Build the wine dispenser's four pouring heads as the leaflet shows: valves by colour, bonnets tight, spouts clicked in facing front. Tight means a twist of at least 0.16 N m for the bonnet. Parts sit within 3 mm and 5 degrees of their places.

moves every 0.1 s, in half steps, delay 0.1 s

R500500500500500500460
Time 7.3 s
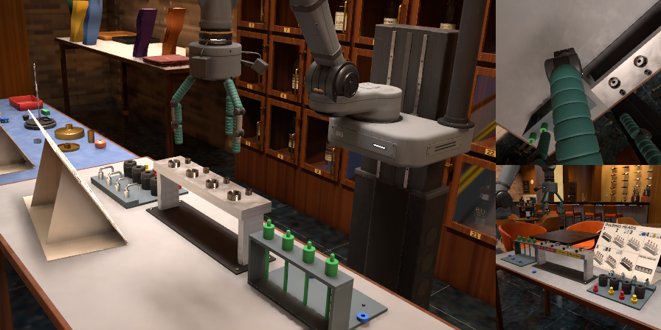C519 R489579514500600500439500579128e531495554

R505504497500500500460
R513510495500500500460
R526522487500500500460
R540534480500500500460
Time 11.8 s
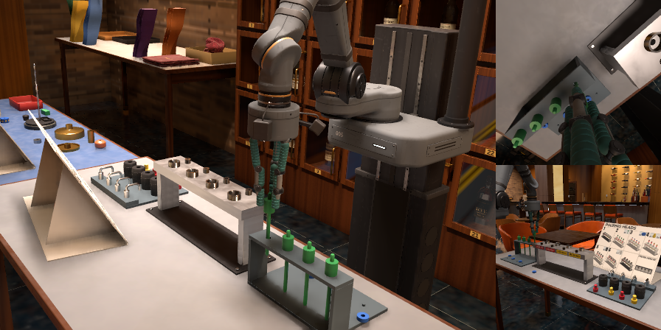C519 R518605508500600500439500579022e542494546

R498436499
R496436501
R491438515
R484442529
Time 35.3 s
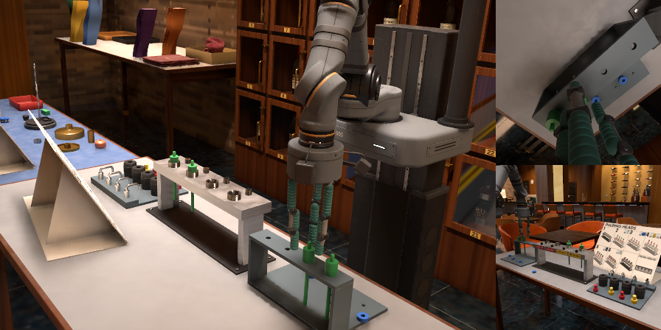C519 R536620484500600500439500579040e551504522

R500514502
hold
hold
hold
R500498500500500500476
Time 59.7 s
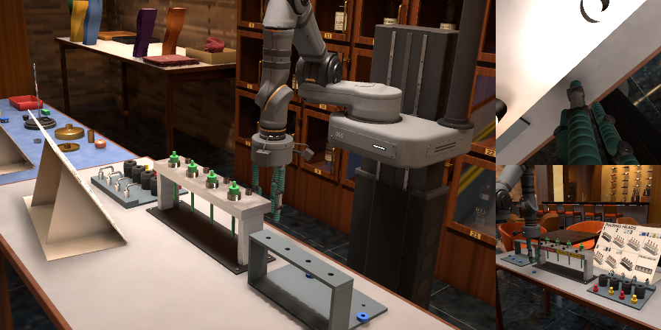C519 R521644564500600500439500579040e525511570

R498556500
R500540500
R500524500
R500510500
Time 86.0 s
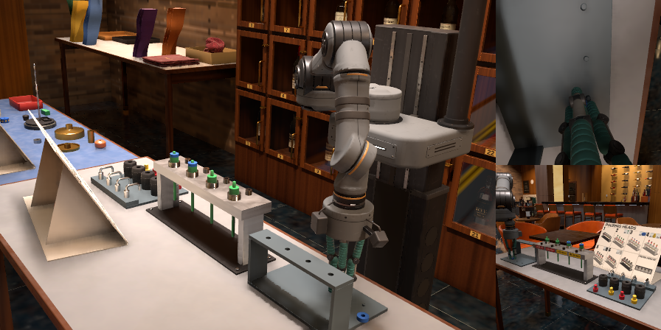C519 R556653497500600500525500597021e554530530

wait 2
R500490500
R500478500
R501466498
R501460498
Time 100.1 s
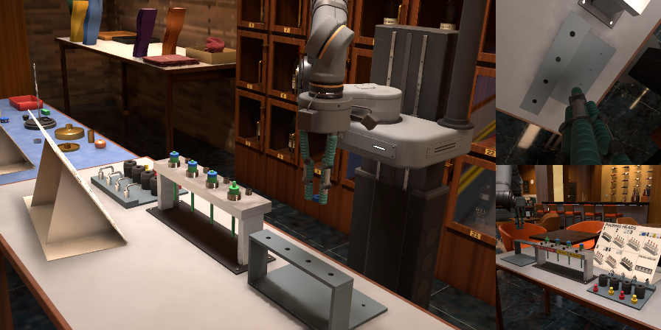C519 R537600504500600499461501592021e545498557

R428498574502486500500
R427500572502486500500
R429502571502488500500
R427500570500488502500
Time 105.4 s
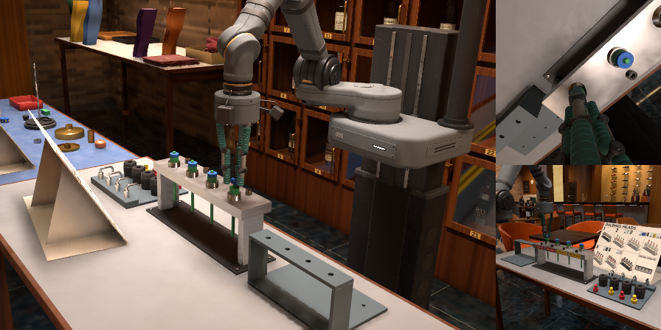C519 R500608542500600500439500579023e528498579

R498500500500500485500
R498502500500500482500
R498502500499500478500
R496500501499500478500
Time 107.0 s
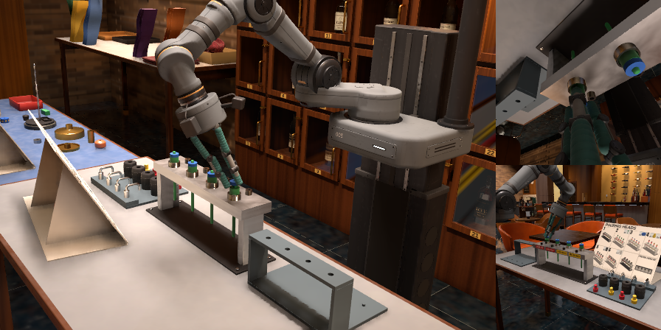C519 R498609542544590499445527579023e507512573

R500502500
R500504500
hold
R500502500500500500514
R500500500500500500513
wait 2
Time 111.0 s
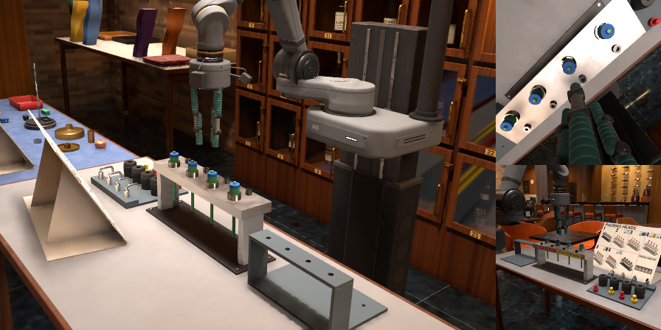C519 R480597583500600500439500579036e518491617

B500443500
B501450500
B501460500
B499471500
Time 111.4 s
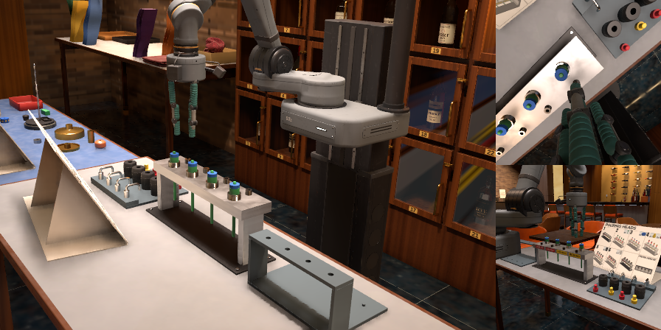C519 R464597604500600500439500579036e502491637

B499484500
hold
hold
hold
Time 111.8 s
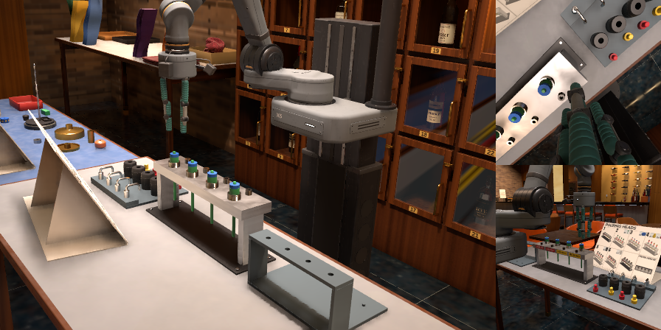C519 R459597611500600500439500579036e497491644

hold
hold
hold
hold
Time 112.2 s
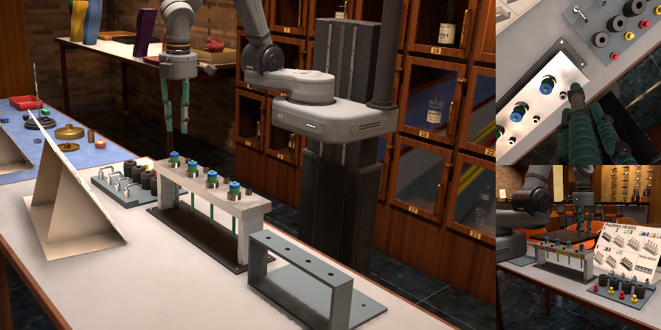C519 R460597610500600500439500579036e497491643

hold
hold
R498502509500504500503
R497506519500508500500
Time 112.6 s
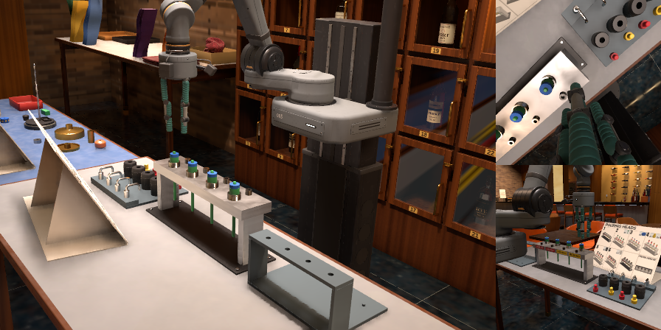C519 R460597610500600500439500579036e497491643

R494508534500514500500
R493510547500522500500
R492512560500528500500
R490516566500530500500
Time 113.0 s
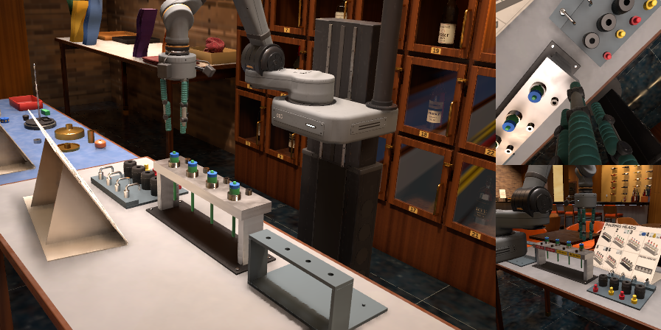C519 R459599619500600500451500587039e497491649

R492518568500532500500
R491522564500532500500
R492528560500532500500
R493538553500530500500
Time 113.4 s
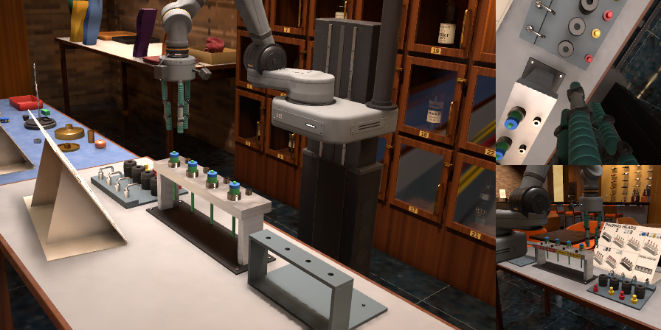C519 R457603632500600500470500595039e496491654

R491552546500522502500
R490564535500512502500
R491574523
R495580512
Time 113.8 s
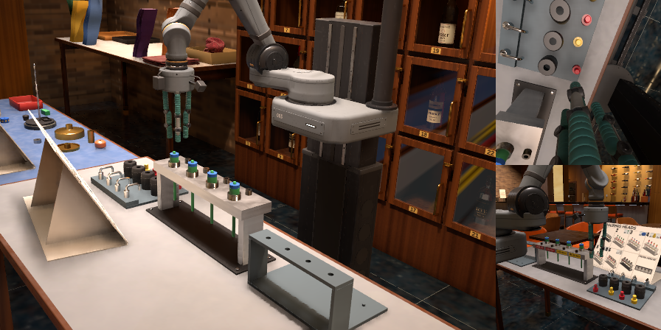C519 R455616642500600500487500599039e487497656

R501582506500500500500
R503582503
R500578502e452556483
R498576500e457558484
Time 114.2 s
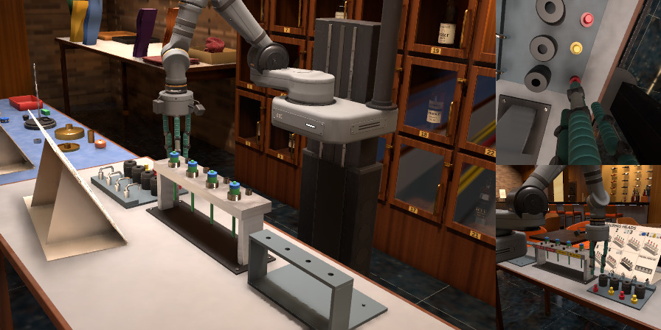C519 R455632644501600500487500599039e477505653

R498566499e466554488
R498556500
R500542500
R500526498
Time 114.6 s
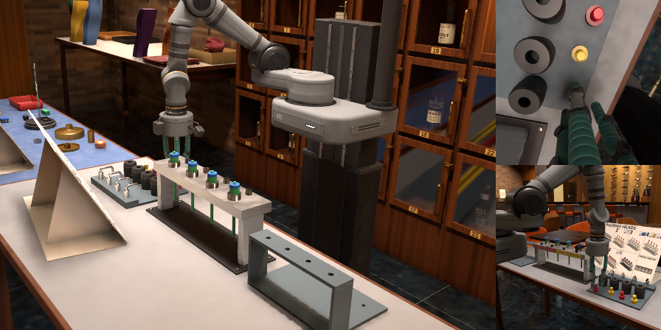C519 R454648644500600500487500599039e468517650

R500510498
R500502500
hold
hold
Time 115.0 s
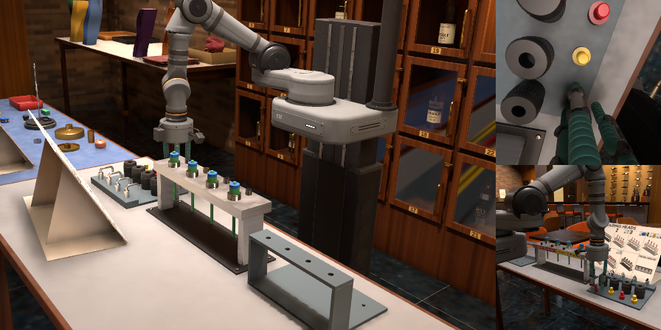C519 R454651644500600500487500599039e467520649

R501504498
R501508498
R501510498
R501508498
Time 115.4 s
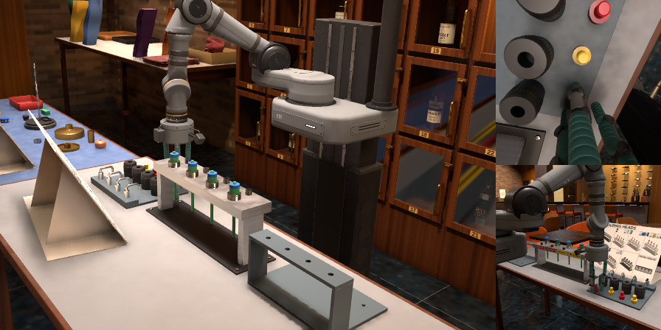C519 R454652643500600500487500599039e467520649

hold
Re506504499
hold
R500500500500500500477
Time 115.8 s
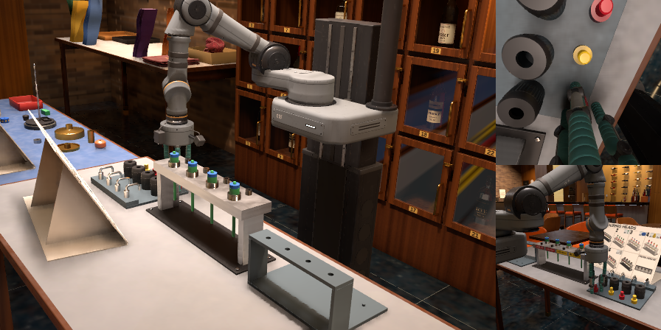C519 R455653643500600500487500599039e466521648

hold
hold
hold
hold
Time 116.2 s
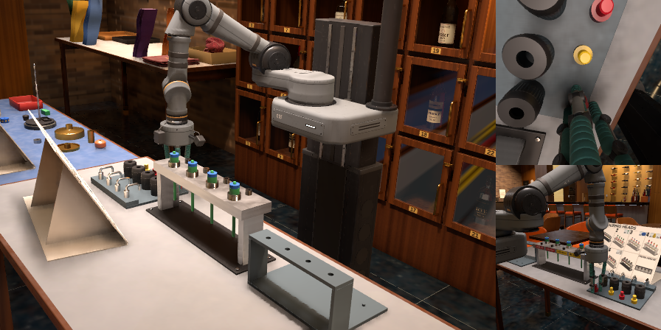C519 R455653643500600500487500599025e466521648

hold
hold
R500500502500500500492
hold
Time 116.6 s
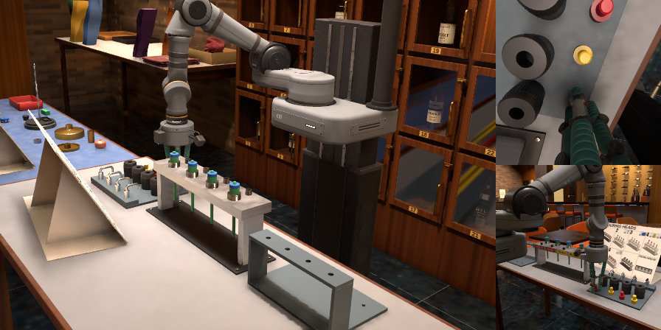C519 R455653643500600500487500599022e466521648

R500500500
hold
hold
hold
R500490500
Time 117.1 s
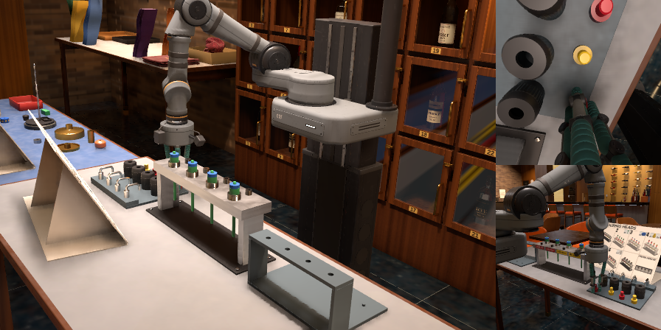C519 R455653643500600500487500599022e466521648

R500478500
R500466500
R500456500
R501450498
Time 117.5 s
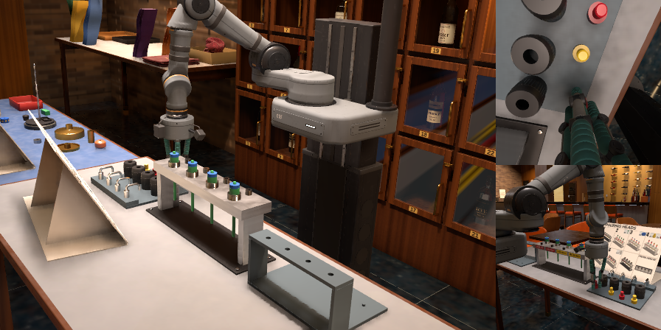C519 R454647643500600499487500599022e469517649

R501446498
R500436500
R500424500
R498412500
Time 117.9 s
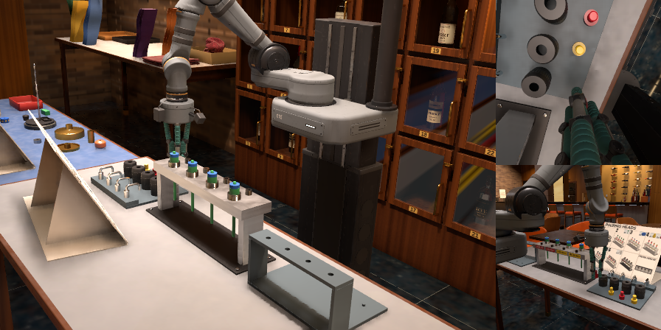C519 R455634643499600499487501599022e476507652

R498406500
R498406500
R501406498
R509414479501498498500
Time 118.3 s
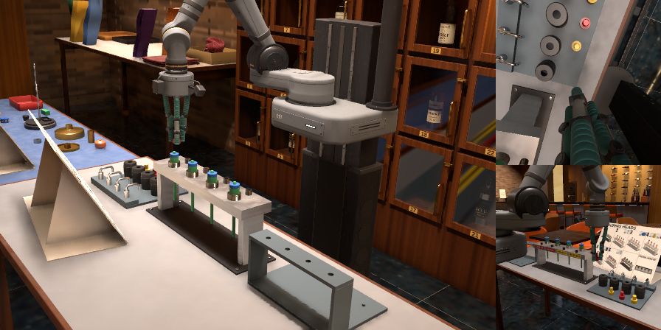C519 R454613643499600499487501599022e489496657

R517428454502496500500
R528454429502490500500
R538480414501486498500
R543496407500484498500
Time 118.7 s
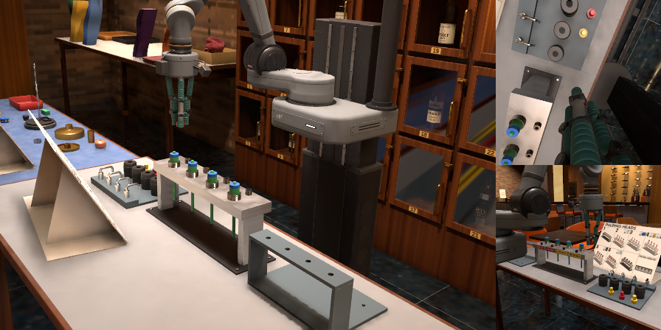C519 R459600632499600500482500598022e500490656

R540500405498486499500
R541500409500486498504e500504459
R542500411500486500500
R540498412498486500500
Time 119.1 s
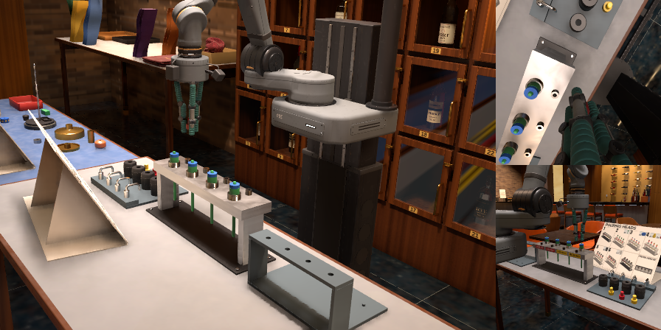C519 R468600612500600501471499596021e501490646

R539498408498486499500
R539498408498486499500
R541498409498486499500
R542496411500488500500
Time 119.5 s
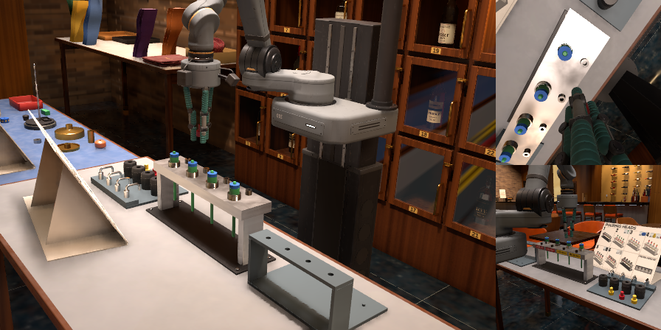C519 R478599589500600500460500592021e502491631

R540496412500488500500
R539498410498486500500
R541498407498486500500
R541500407498486499500
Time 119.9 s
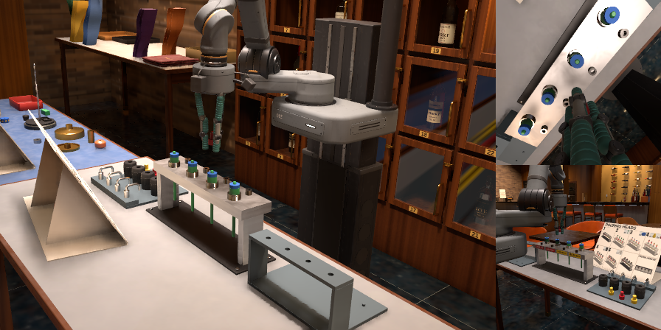C519 R487598569500600501451499587021e504494616

R541502407498486499500
R536502415498488500500
R532498424498488500500
R526498440498490500500
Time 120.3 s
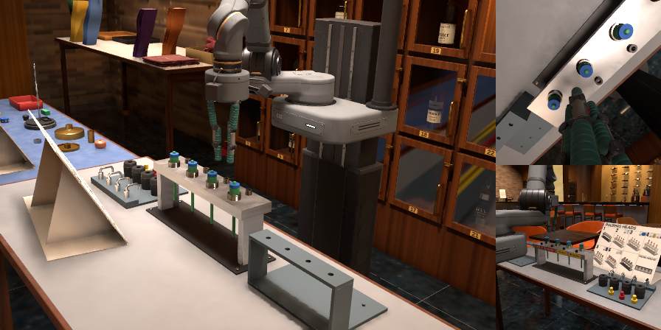C519 R495599552500600501444500583021e506497605

R518502456498492500500
R511508470
R509512479500498500500
R505518488
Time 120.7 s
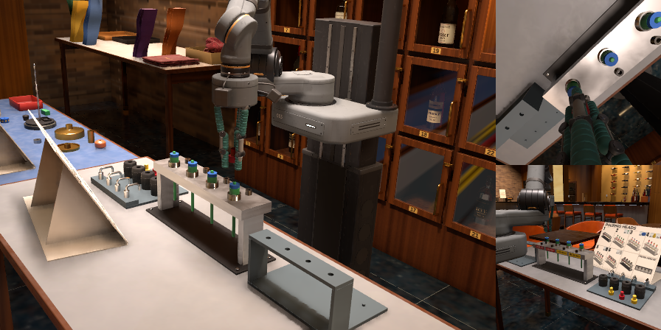C519 R499600543500600500440500580021e508500596

R502522493
R502522500
R500518502
R500510502
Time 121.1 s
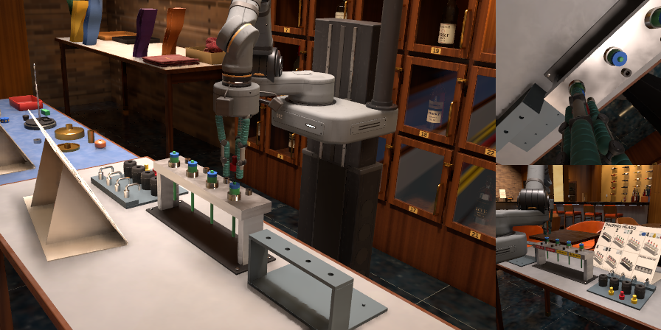C519 R499604542500600500440500580021e508502593

hold
hold
R500506500500500500514
R500512498
R500514498
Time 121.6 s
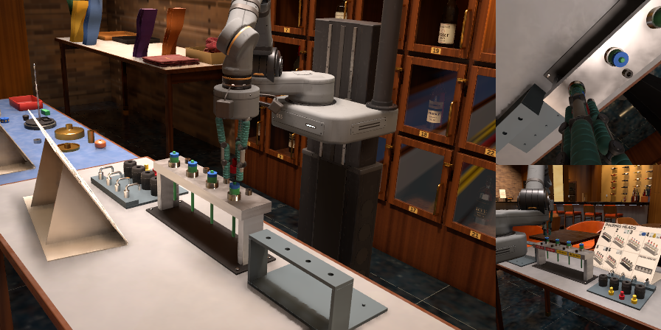C519 R499605542500600500439500580022e508502593

R500512498498500500496
R500510500
R498508500
R498508500
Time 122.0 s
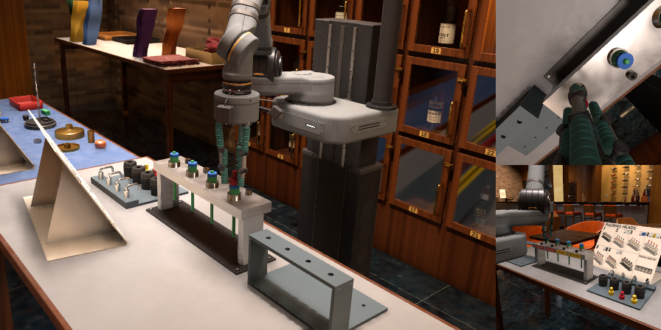C519 R499608542500600500439500580023e508503592

R498510500
R498514500e496512499
R499516502502500500500
hold
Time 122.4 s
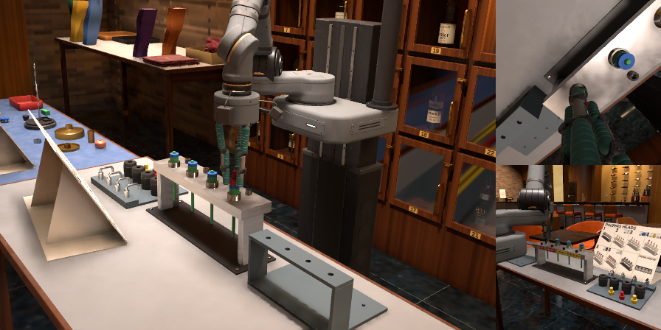C519 R499609542500600499439500580023e508504592

hold
R500508502
R500504502502500500515
R500502500
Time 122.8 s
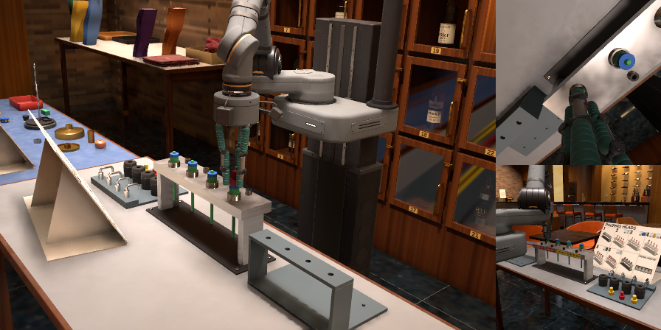C519 R499609542500600499439500580023e508504592

R500500500
hold
R498498500
hold
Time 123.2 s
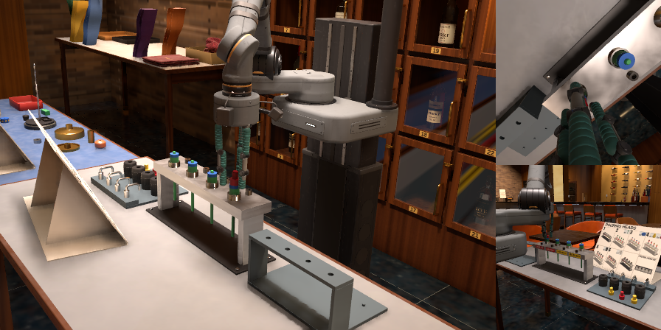C519 R499609542500600500439500580038e508504592

hold
hold
hold
R500490500
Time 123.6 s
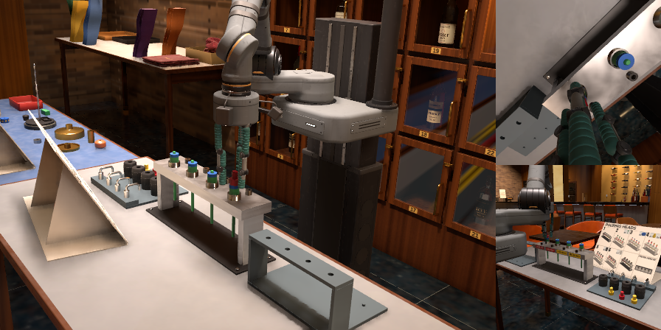C519 R499609542500600500439500580038e508504592

R500476500
R500458498
R499448502500500500494
R494452516500502500500
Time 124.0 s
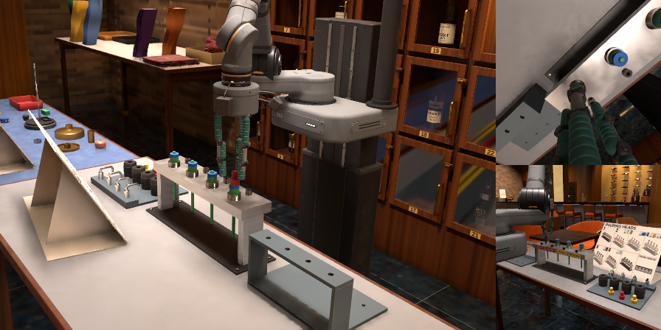C519 R499602542500600500439500580038e508502593

R484462533500504500500
R469480557500506500500
R459496576502508500500
R453506586502510500500
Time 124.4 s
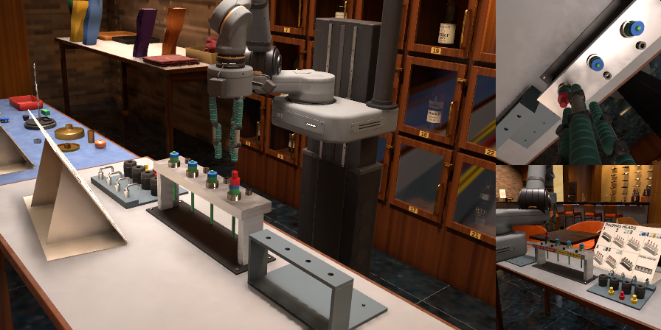C519 R493595554500600500443500582032e506496606

R450508589500512500500
R451508591500512500500
R451508593502510500500
R453508590502510500500
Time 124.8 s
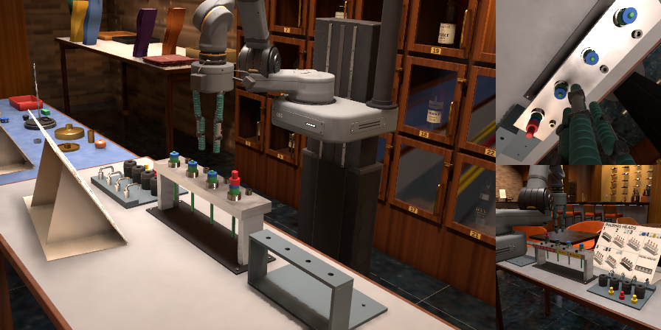C519 R482597573500600499450501587032e502493620

R453510590502512500500
R453510592502512500500
R453510590500512500500
R453508590500512500500
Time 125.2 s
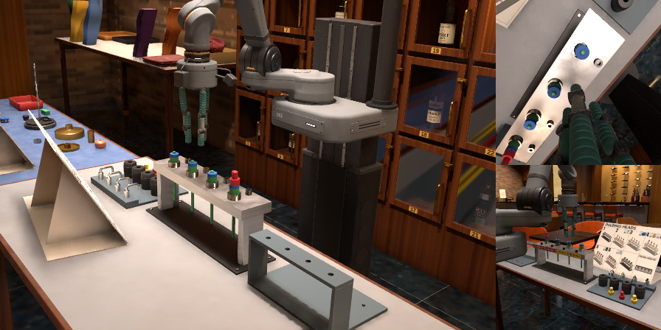C519 R473599591500600499457501590032e500491630

R451504591502510501500
R451506591502510501500e490504550
R453508590502512500500e487508549
R453508590502512500500
